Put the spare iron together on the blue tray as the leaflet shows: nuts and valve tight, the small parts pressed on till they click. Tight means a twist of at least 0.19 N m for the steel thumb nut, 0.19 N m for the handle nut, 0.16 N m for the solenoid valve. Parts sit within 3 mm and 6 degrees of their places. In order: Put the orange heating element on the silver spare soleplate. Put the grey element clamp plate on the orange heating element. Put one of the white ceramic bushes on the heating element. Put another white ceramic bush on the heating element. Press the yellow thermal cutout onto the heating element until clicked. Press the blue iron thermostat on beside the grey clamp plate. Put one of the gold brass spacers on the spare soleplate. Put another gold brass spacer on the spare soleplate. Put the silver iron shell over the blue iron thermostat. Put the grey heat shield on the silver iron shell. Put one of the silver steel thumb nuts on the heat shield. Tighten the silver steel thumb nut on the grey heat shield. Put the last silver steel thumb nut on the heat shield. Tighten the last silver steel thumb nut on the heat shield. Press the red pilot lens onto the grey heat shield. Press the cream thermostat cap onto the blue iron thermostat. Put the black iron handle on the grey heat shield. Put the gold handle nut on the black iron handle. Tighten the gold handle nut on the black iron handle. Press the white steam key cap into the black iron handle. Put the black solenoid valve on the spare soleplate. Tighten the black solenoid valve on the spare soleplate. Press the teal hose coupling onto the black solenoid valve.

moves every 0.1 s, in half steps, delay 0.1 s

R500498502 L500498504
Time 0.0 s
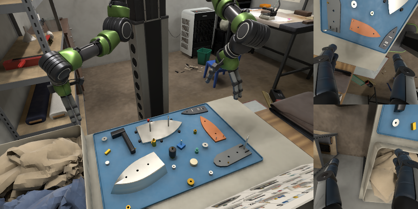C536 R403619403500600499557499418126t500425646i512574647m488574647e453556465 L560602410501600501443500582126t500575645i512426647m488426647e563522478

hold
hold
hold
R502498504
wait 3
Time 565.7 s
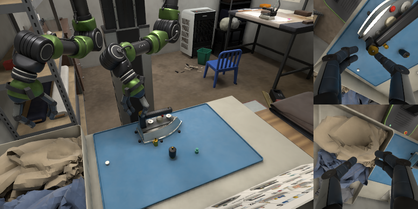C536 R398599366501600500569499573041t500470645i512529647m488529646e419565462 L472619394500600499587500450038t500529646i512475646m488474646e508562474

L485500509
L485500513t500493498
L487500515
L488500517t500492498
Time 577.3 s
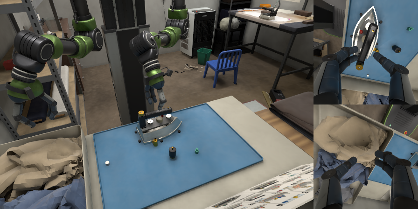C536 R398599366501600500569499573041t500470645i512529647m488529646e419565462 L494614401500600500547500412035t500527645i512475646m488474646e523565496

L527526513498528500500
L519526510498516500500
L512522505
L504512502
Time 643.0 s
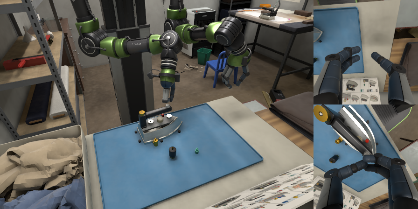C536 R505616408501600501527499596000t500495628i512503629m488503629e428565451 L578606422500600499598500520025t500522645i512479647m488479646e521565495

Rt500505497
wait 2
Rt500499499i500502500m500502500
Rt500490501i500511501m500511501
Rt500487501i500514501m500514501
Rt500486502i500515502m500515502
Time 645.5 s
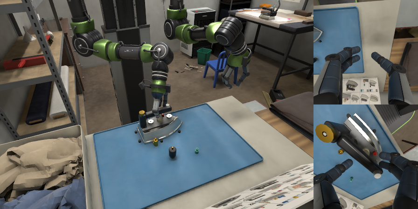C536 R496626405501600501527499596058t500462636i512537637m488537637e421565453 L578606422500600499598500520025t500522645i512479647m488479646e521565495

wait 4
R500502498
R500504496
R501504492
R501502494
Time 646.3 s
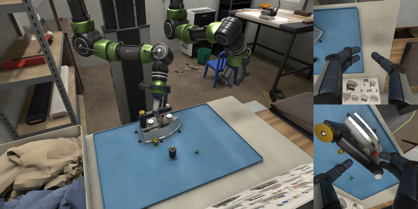C536 R497627404501600501527499596058t500462636i512537637m488537637e421565453 L578606422500600499598500520025t500522645i512479647m488479646e521565495

R500502496
hold
Rm500498501
hold
Rm500497501
hold
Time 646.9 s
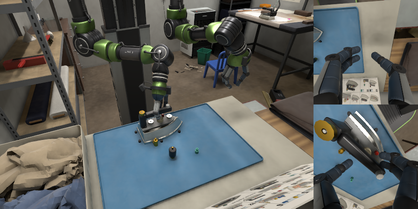C536 R497627404501600501527499596058t500462636i512537637m488539638e422565453 L578606422500600499598500520025t500522645i512479647m488479646e521565495

Rm500496500
hold
hold
R498500498m500495499
R500500498
hold
R500498498
Rm500494499
hold
hold
Rm500493499
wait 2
R500500496
Rm500492499
hold
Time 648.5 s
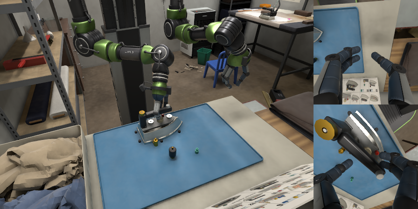C536 R497627403501600501527499596058t500462636i512537637m488539637e422565453 L578606423500600499598500520025t500522645i512479647m488479646e521565495

R500500496
hold
Rm500491498
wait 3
Rm500490498
hold
Rm500490499
hold
Rm500489499
hold
R500498498
R498500504
R495500508
Rm500489498
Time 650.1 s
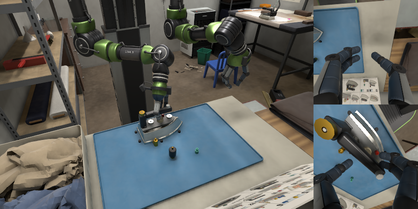C536 R497627404501600501527499596057t500462636i512537637m488537637e422565453 L578606423500600499598500520025t500522645i512479647m488479646e521565495

R496500504m500491498
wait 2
Rm500494499
Rm500495499
Rm500496499
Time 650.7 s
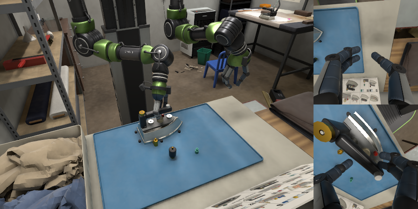C536 R497627404501600500527499596057t500462636i512537637m488535637e421565453 L578606422500600499598500520025t500522645i512479647m488479646e521565495

Rm500497499
hold
Rm500498499
hold
R498498500m500498500
Rm500498500
Rm500499500
R500500498
R501500494m500499500
R501500492500502502500
R501498492
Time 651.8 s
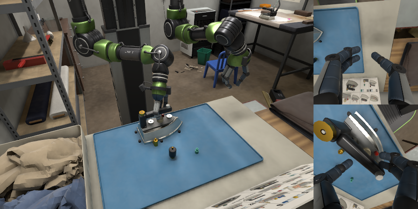C536 R497628404501600501527499596058t500462636i512537637m488537637e422565453 L578606422500600499598500520025t500522645i512479647m488479646e521565495

R501498492
R503498492
hold
hold
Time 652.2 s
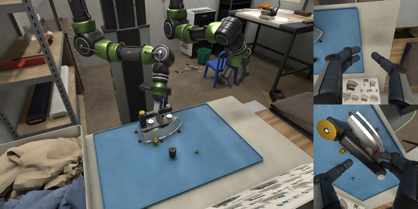C536 R497627403500600501527499596059t500462636i512537637m488540637e423565452 L578606423500600499598500520025t500522645i512479647m488479646e521565495

Rm500493499
hold
Rm500492499
Rm500491499
hold
Rm500490499
hold
Rm500490498
R500500502m500489498
R497500508
R497500512
R495498512
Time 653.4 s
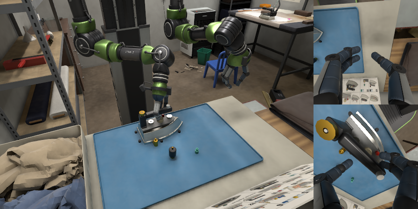C536 R497627404500600500527500596057t500462636i512537637m488536637e422565453 L578606422500600499598500520025t500522645i512479647m488479646e521565495

Rm500492499
R495498506m500494499
Rm500496499
Rm500498499
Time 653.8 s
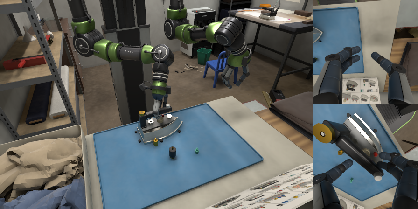C536 R496627405500600500528500596055t500462636i512537637m488532637e422565453 L578606422500600499598500520025t500522645i512479647m488479646e521565495

Rm500499500
Rm500501500
hold
Rm500502500
Rm500502500
Rm500503501
hold
Rm500503500
Rm500502500
R498494500 L496500500t500504500i500495500m500496500
R498474500 L481504486500502500500t500505500m500495500
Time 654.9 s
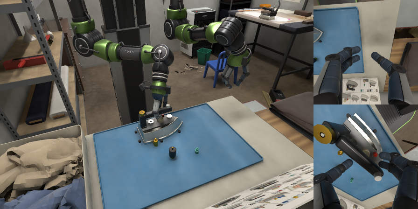C536 R496627405500600500528500596057t500462636i512537637m488537637e422565453 L578606422500600499598500520027t500523645i512479647m488479646e521565495

R492448495 L461508468500506500500
R465426485500506500500 L435520446500510500500
R434420472500512500500 L416530432500512500500
R404436455500520500500 L409536423500514500500
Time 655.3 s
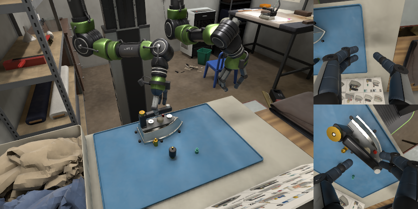C536 R492616402500600500531500595058t500462636i512537637m488537637e419565454 L569610414500600499599500515035t500527645i512475647m488475646e522565493

R389458443498522500500 L407536421498514500500
R381478437498526500500 L407534421498514500500
R381486437498526500500 L403532421498514502500
R381490439500526502500 L401530423500514502500
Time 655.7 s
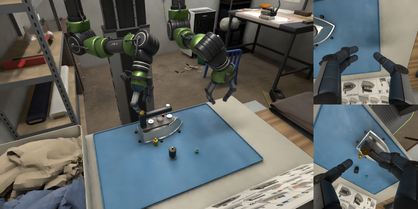C536 R475611393501600500542499591058t500462636i512537637m488537637e412565459 L554615402501600499600499508035t500527645i512474647m488474646e523565485

R381492441500526502500 L401530425500514502500
R381492443498526502500 L399530424500514502500
R378492447498528502500 L399528424498514502500
R377488444498526502500 L403528423498514502500
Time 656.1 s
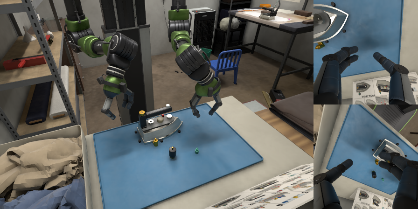C536 R454609382501600500556499583058t500462636i512537637m488537637e411565465 L537621388500600499600500499035t500527645i512474647m488474646e521563473

R377486442498526502500 L407530423498514500500
R381484441498526502500 L409532423500514500500
R393486444498524502500 L406530427500514502500
R414488454498518502500 L414528436500512502500
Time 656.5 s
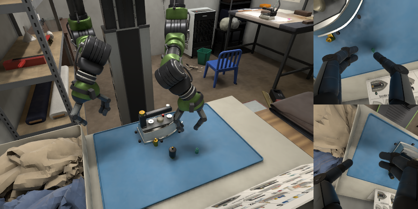C536 R431607371502600500570499572058t500462636i512537637m488537637e415565464 L518627372500600499599500490035t500527645i512474647m488474646e515559458

R439492466498512502500 L429526447498510502500
R468496481498508502500 L453520466
L473514483
R498498502 L490508495
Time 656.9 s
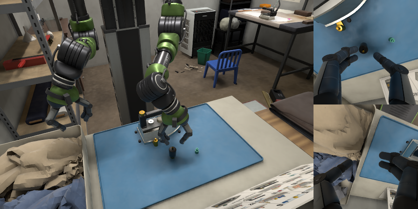C536 R423606366501600499574500567058t500462636i512537637m488537637e417565461 L508631365500600499599500485035t500527645i512474647m488474646e511554449

hold
hold
L502498502
hold
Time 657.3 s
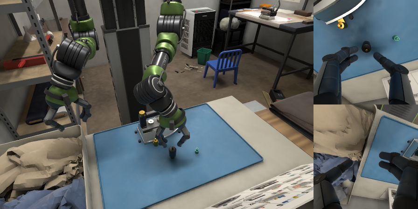C536 R423606366501600499574500567058t500462636i512537637m488537637e417565462 L508632364499600499599500485035t500527645i512474647m488474646e510554448

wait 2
R504498502
hold
R504498502
L502498502
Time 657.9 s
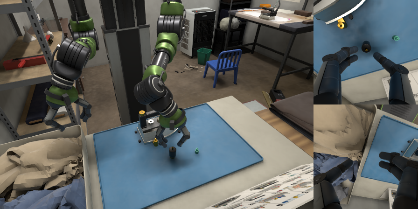C536 R423606366501600499574500567058t500462636i512537637m488537637e417565461 L508632364499600499599500485035t500527645i512474647m488474646e510554449

hold
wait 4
L506502505
L507506507
L507512507
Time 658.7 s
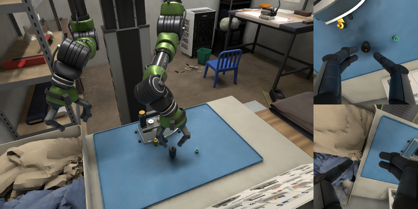C536 R423606366501600499574500567058t500462636i512537637m488537637e417565461 L508633365499600499599500485035t500527645i512474647m488474646e511554449

L506520505
L504530502
L502538502
L500538502
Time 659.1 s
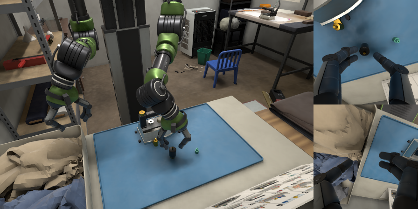C536 R423606366501600499574500567058t500462636i512537637m488537637e417565461 L509638365499600499599500485035t500527645i512474647m488474646e511553447

L500534504
L502524502
L502516502
hold
